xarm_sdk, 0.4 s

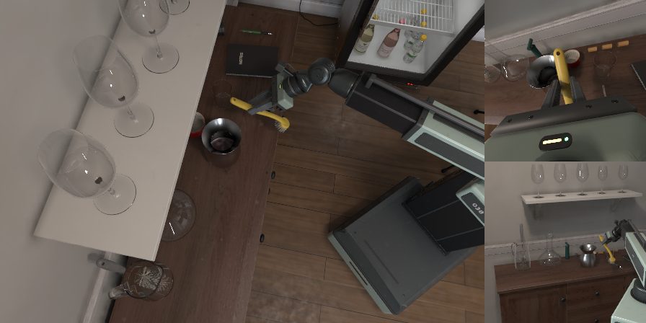R 501 -709 206, 64 -36 -68, -57 -81 -11, 24. Camera 864 -254 1222, -21 -29 -93, -83 56 1
arm.set_servo_cartesian([501.2, -709.2, 206.3, -171.0, -46.6, -41.7])
arm.set_gripper_position(185)

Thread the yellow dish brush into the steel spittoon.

arm.set_servo_cartesian([520.9, -712.0, 266.2, -164.6, -62.6, -43.2])
arm.set_gripper_position(0)
